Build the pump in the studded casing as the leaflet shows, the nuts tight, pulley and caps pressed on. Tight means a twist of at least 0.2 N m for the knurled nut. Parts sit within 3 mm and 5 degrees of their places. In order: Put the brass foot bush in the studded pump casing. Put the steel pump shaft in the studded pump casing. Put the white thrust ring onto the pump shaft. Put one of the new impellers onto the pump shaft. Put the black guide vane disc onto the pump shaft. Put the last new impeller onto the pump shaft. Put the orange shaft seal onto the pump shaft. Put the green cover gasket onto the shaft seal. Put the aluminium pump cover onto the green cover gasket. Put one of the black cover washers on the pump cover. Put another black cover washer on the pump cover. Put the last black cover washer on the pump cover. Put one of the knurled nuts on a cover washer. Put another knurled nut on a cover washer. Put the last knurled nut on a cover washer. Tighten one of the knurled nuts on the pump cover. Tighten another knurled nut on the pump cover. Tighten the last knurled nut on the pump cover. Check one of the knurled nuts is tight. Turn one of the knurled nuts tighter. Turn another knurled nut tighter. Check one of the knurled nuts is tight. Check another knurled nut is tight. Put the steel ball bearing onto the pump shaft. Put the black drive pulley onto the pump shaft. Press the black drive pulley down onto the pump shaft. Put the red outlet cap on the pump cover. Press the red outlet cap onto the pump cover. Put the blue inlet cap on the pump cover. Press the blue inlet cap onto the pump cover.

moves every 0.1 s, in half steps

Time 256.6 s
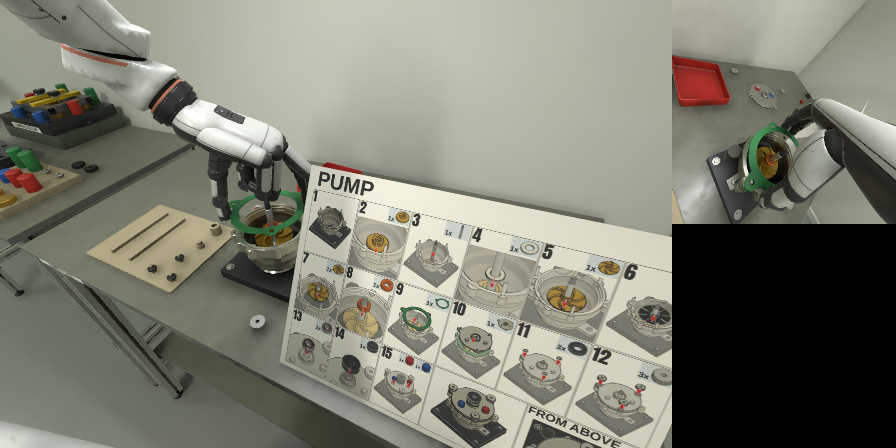C539 R467580359505600495599496511125t521493676i534640678m509640678r485561579l469559572e441455271

hold
R502502499
R502502499
R501502497
R501502497
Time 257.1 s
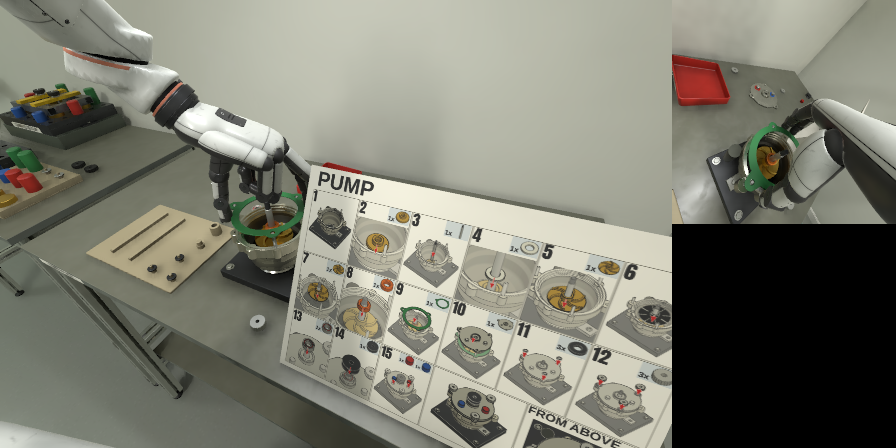C539 R467581359505600495599496511125t521493676i534640678m509640678r485561579l469559572e441456272

R501504497
R501504497
R501504497
R499504498
R500504500
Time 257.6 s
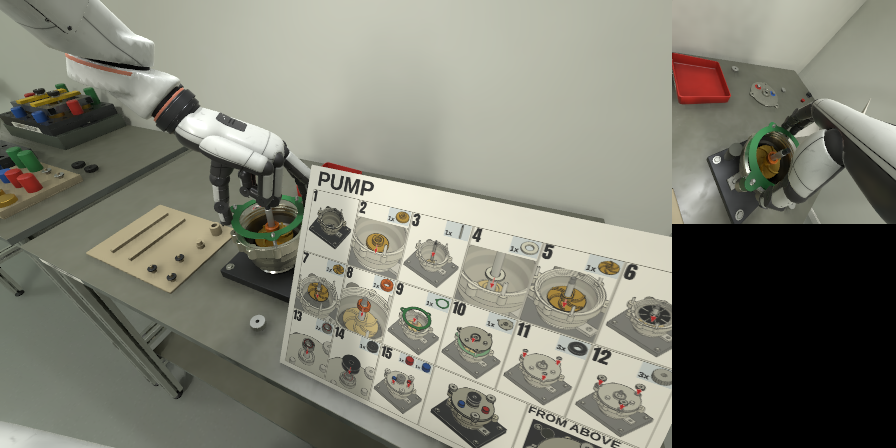C539 R467582359505600495599496511125t521493676i534640678m509640678r485561579l469559572e441456273

hold
hold
hold
R501502497
R503506496
R503506496
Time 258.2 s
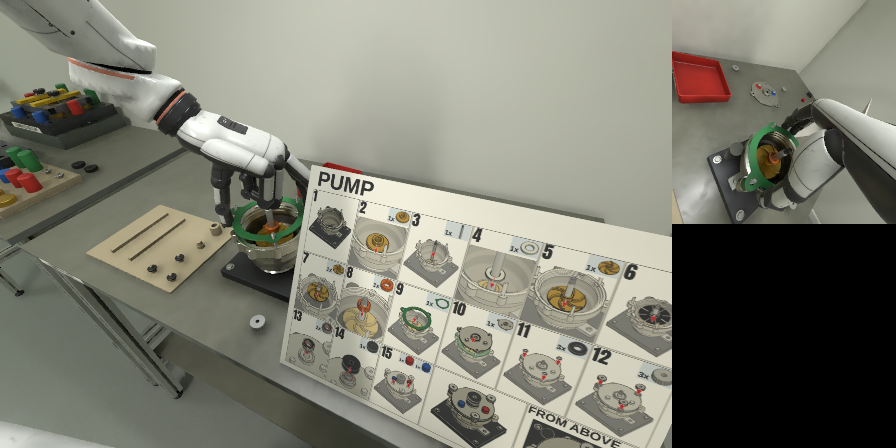C539 R467583359505600495599496511125t521493676i534640678m509640678r485561579l469559572e441456273

R502506499
R502506499
R501504497
hold
Ri498492501
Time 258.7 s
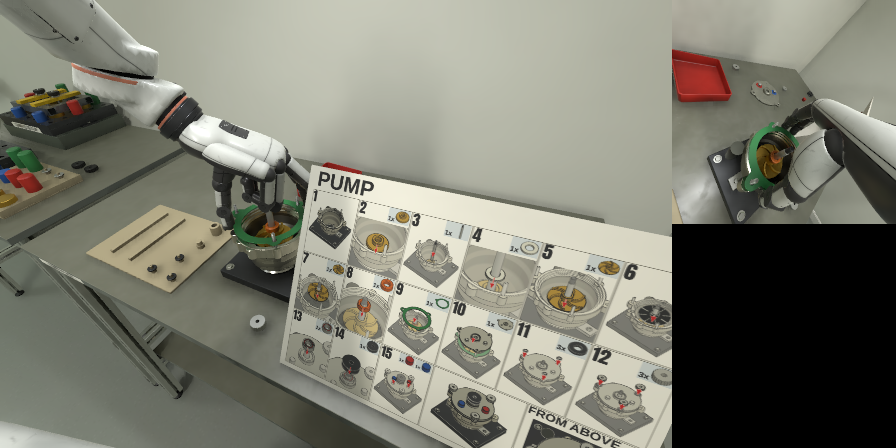C539 R467585359505600495599496511125t521493676i534640678m509640678r485561579l469559572e441457274

hold
hold
Rt500506501i500496501m500498500
Rt500501500i501500500m501500500l500500501
Rt500499500i501501500m500501500l500500501
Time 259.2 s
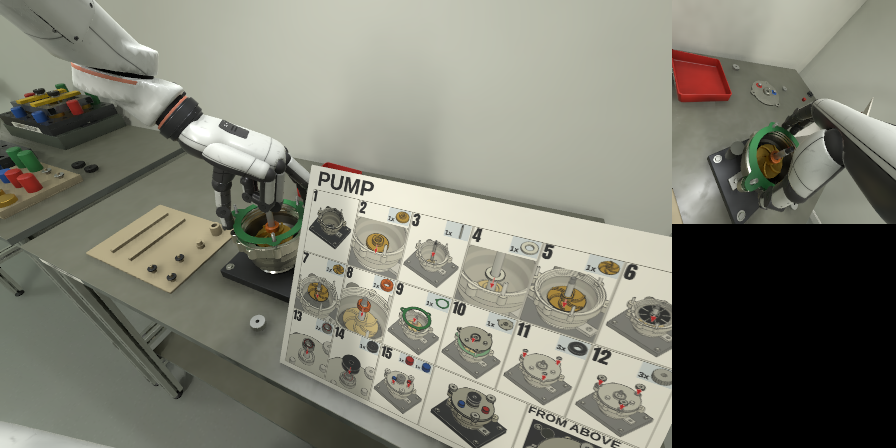C539 R467585359505600495599496511127t521492676i534641678m509641678r485561579l469559572e441457274

Rt500498500i500502500m500502500l501500500
Rt500498500i500502500m500503500l501500500
Rt500498500i500503500m500503500
Rt500494500i500504500m500505500r500498505l501497503
Rt501496500m500503500l501497505
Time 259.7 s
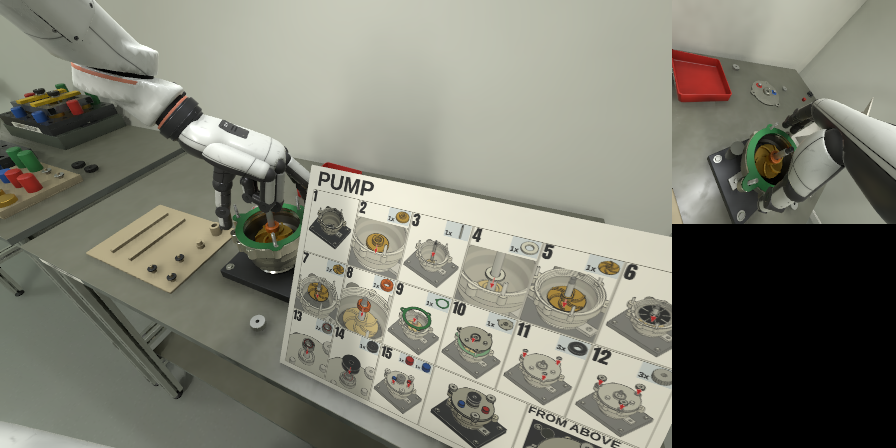C539 R467585359505600495599496511137t521487675i534646677m509646678r486559582l469558574e441457274

Rr500498510l501497508
Rr500498507l500500505
Rr500500505l500500503
Rt500501500i499500500r500500503l501500502
Rr500500503l501500502
R499496498r500500503l501500502
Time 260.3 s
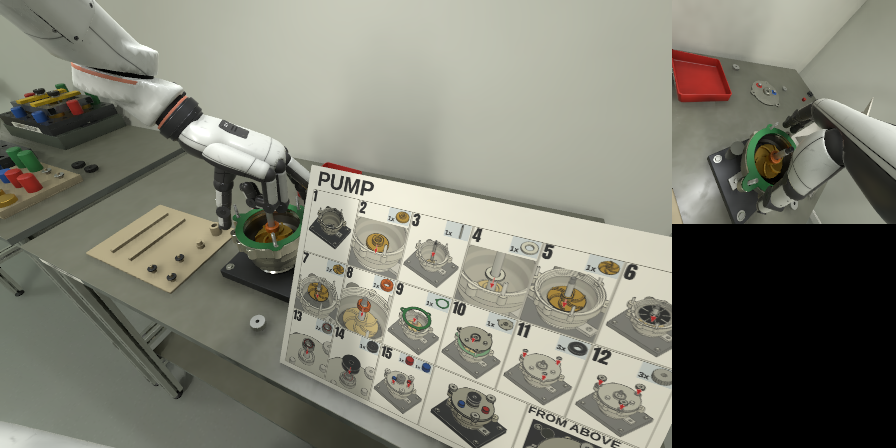C539 R467585359505600495599496511137t521487676i533646677m509647678r486558592l470556582e441457274

R499494498r500499502l500500503
Rr500499502
Rl500499502
hold
hold
R502488499
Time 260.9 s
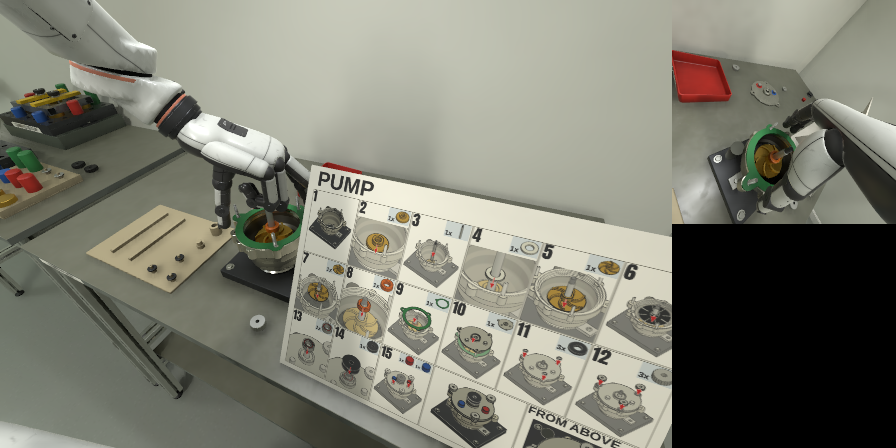C539 R467584359505600495599496511137t521487676i533646677m509647678r486557594l470555585e441456274

R501476497
R499466498
R500460500
R504454503t500499500
R506456508
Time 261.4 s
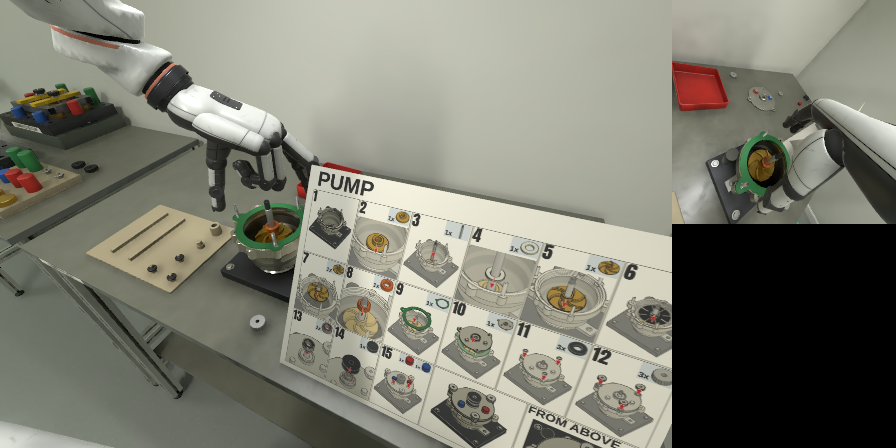C539 R467573360505600495599496511137t521486676i533646677m509647678r486557594l470555585e442455269

R508464520t500498500i500502500m500502500
R510472533t500500501i500501500m500501500
R510482533t500499500i500502500m500502500
R509490522
R505496511
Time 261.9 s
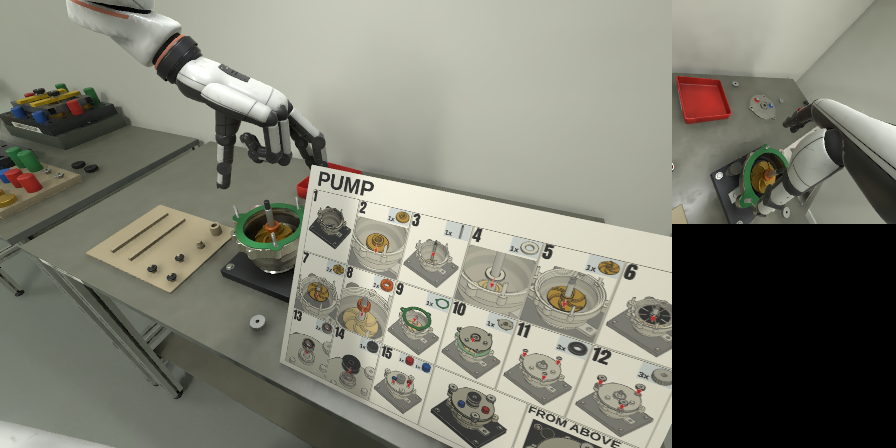C539 R469568367504600494599496511137t521485675i533647677m509648678r486557594l470555585e442456272

hold
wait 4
R501498497
hold
hold
Rm500499500
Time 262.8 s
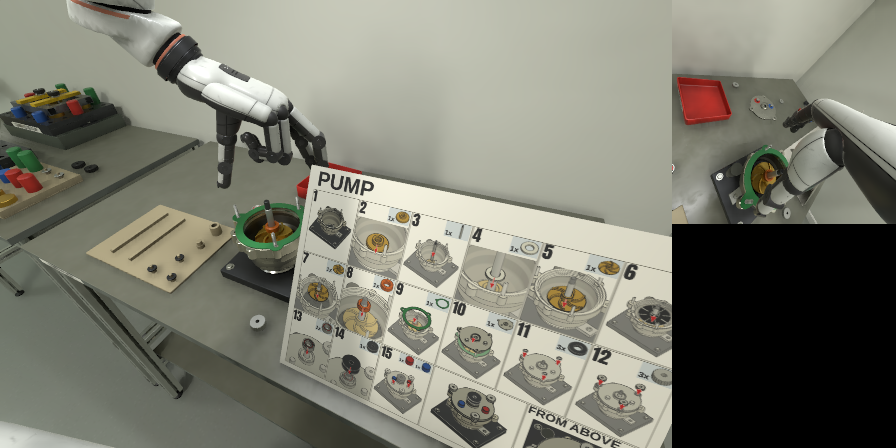C539 R469568367505600495599496511137t521485675i533647678m509649678r486557594l470555585e442456272

Ri497502499m498479499
Ri492502499m497439481
Ri490502499m499420447
Ri492502499m501442436
Rm502474454
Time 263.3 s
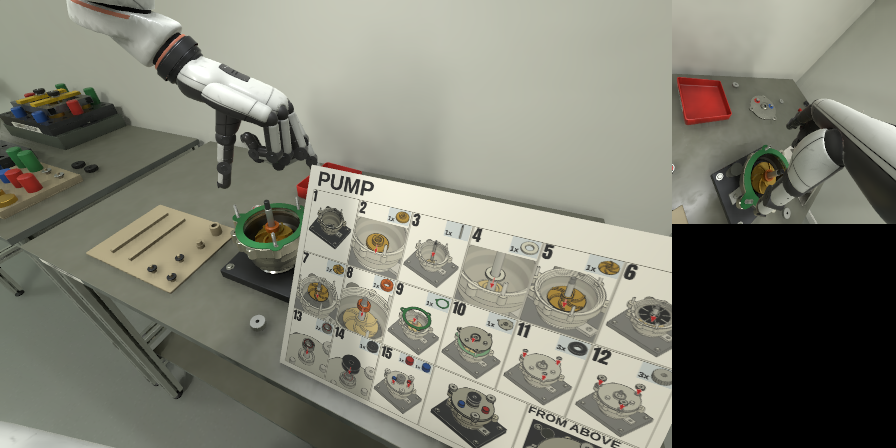C539 R469568367505600495599496511101t521485675i523649676m508565620r486557594l470555585e442456272

Ri498500500
Rm501498490
hold
hold
R509498504t500502501i500498501
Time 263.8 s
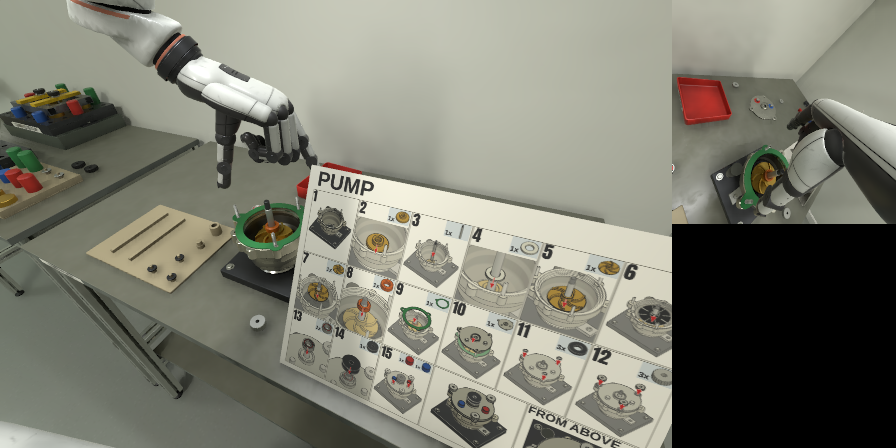C539 R470568367505600495599496511099t521485675i521648676m509562605r486557594l470555585e442456272

R517498511t500506502
R526498520502502499500t500505501i500496501
R533500528t500508501i500494501
R540504534504502498500t500510500i500490500
R547506534506504499500t500511500i500493499
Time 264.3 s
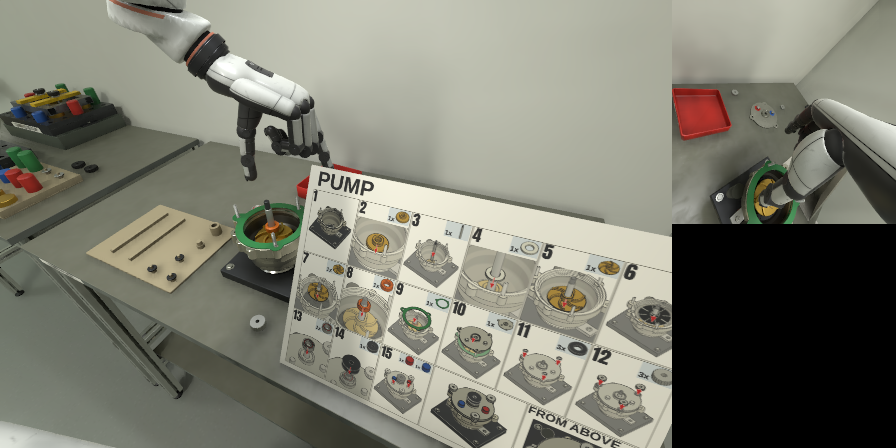C539 R478569375505600496599495509080t522497677i522634680m509562605r486557594l470555585e444458277

R550506533506504499500t500510499i500495498
R553506529504504498500t500510500i500494499
R554508526505504497500t500511500i500489500
R553510524t500512500i500487500
R553512520505502497500t500510500i500488500
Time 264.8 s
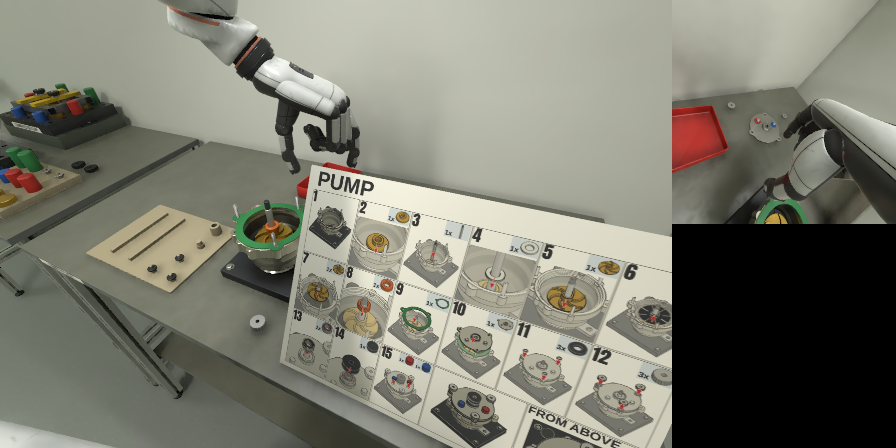C539 R493572383506600499600494506056t522514677i522620678m509562605r486557594l470555585e448462285

R556514516504504498500t500509498i500488494
R558518513504504498500t500509493i500491492
R565522512t500509487
R565526509501502497500t500506487i500496491
R570530509501504497500t501500503i500498502r500501499l501500499
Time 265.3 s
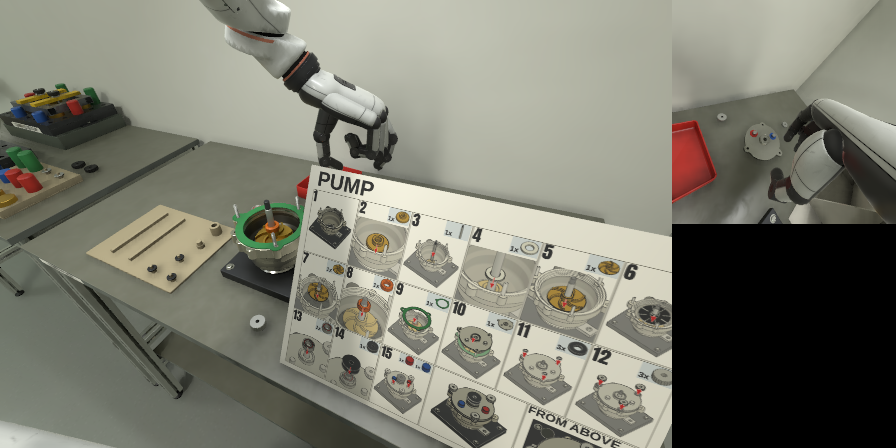C539 R510578387507600499600494503036t522527664i522607667m509562605r486557594l470555585e455467292

R569534507502504499500t501509496i502487488l501500500
R566538506t501505490i500498495
R561540505501504497500t500504487i500499491
R552540505t500498492i501501495r500500501
R545546504t500501498
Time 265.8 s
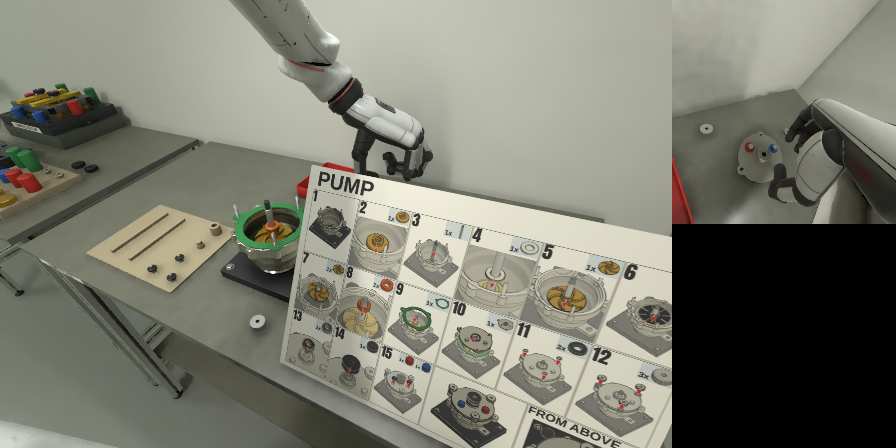C539 R527590390507600499600493500028t523532655i523601658m509562605r486557594l470555585e463475300

R539552502t500500502i500499500m500500499r500500499l500500499
R530554501t500501500i499500500m499500500r500499500l500501500
R522552500t500499500i500498499r500500499
R515540499t500503499i501495497m500500498r500500498l500500498
R508528498t500504499i501494498m501500495r500500496l501500496
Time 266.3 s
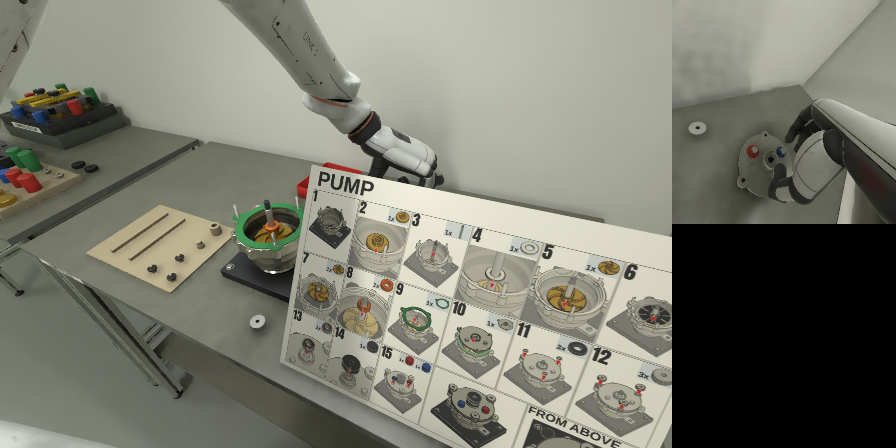C539 R534603390507600499600493500025t523534656i524597656m509562604r486557592l470556583e468482305

R504512498t500499500i500501500m500500501r500500501l500499500
R501502497502500499500t500499499l500500502
Rm500500504
hold
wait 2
R497498499
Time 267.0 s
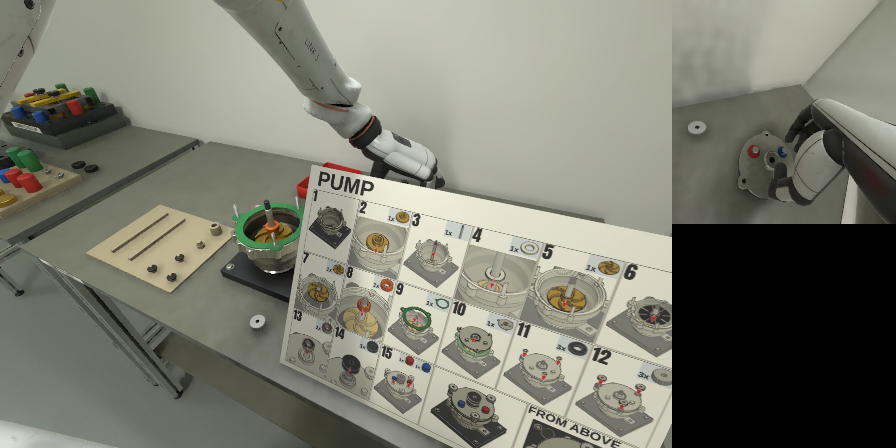C539 R535604390507600500600493500026t523534654i524599656m509562606r486557594l470556585e468483306

hold
hold
hold
R499502498
R499504498
R501508497
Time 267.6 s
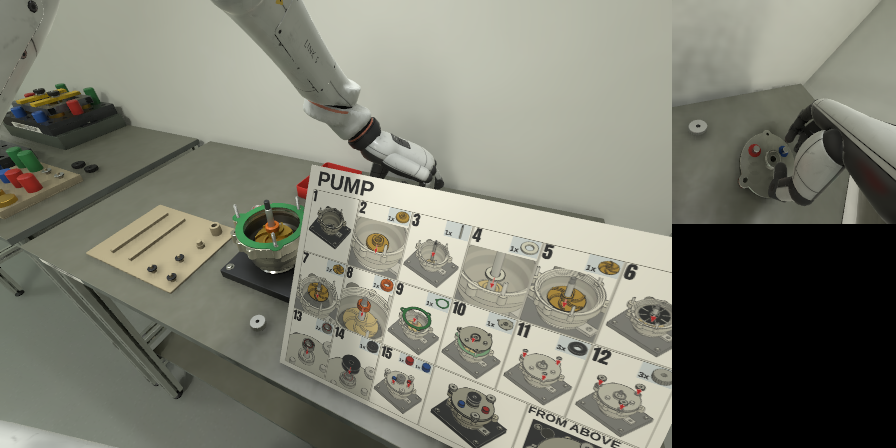C539 R534605390507600500600493500026t523534654i524599656m509562606r486557594l470556585e468483306

R501512497
R501514497
R501516497
R501518497
R499518498
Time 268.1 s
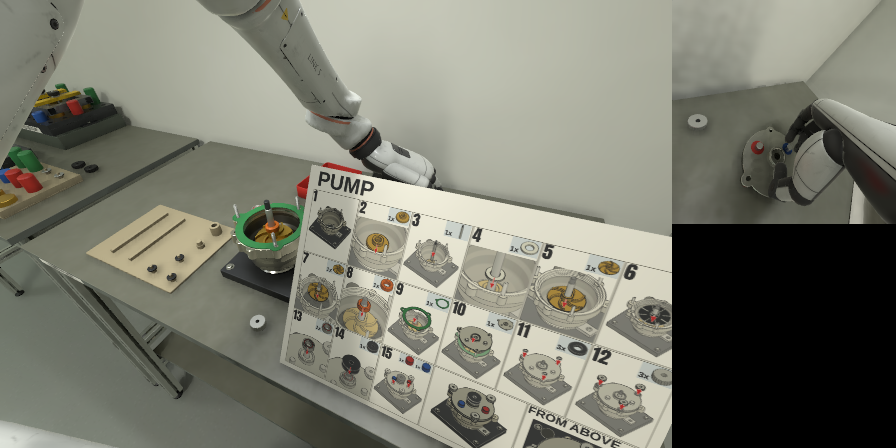C539 R535610390507600500600493500026t523534654i524599656m509562606r486557594l470556585e469485308

R499514498
R499512498
R501510497
R501506497
hold
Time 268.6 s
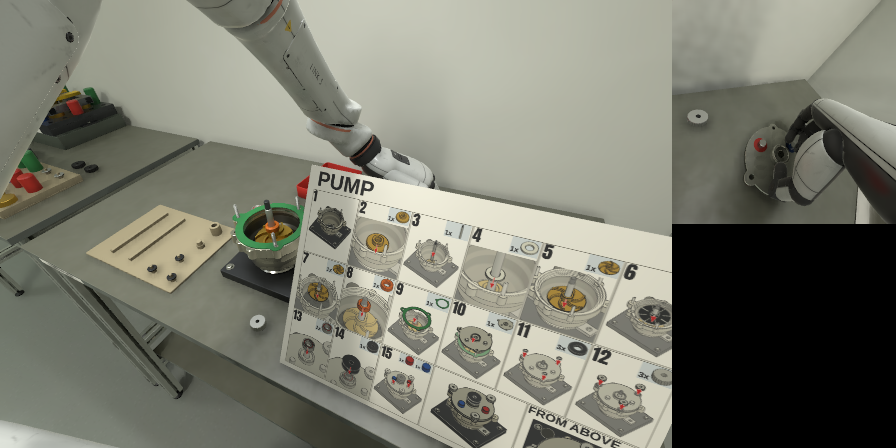C539 R535613390507600500600493500026t523534654i524599656m509562606r486557594l470556585e470487309

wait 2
R498500501
Rt501505500i500498500
R497500499t501507500i500496500
hold
Rt500499500i500496500
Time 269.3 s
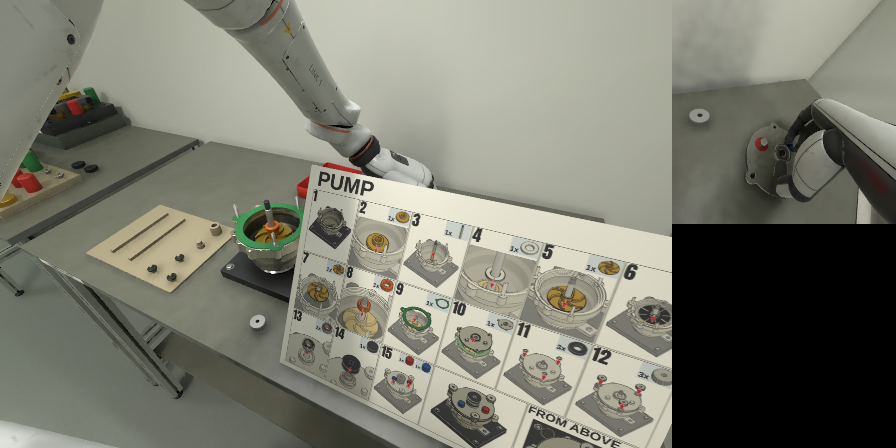C539 R534614390507600500600493500019t524539655i524596656m509562606r486557594l470556585e469488309

Ri501496500
Ri501496500
Ri501496500
Rt500501500i499500500
Rt501505499i500497499m500500498r500500498l500500499
Rm500500497r500500497l500500498
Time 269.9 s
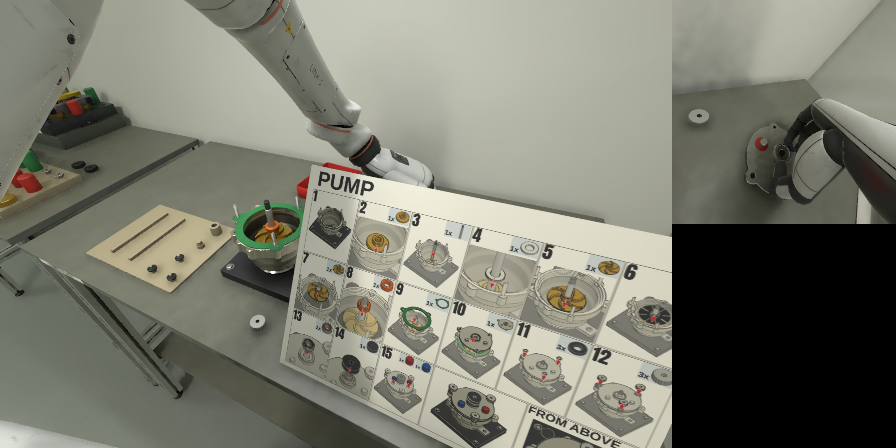C539 R534613390507600500600493500018t524538654i524592656m509562605r486557594l470556584e469487309

Rt500505499m500500496r500500497l501500497
Ri500497499m500500497r500501497
hold
Rm500500499l500501499
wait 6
R499498498
R499496498
